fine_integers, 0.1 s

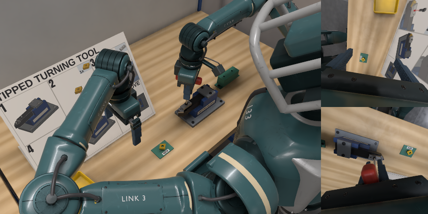R 362 -16 132, 0 -1 -100, -48 88 -1, 17. L 365 237 176, 0 0 -100, 100 -1 0, 110. Base. Camera -57 495 785, 49 -46 -74, -68 -73 1
36201,-1560,13249,-7833,30418,-126,1697,36496,23735,17635,-22278,-22134,23,11000,0,0,0

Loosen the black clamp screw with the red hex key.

36348,-1562,13049,-14852,27709,-6,0,36515,23739,17628,-22304,-22104,46,11000,5,1,0
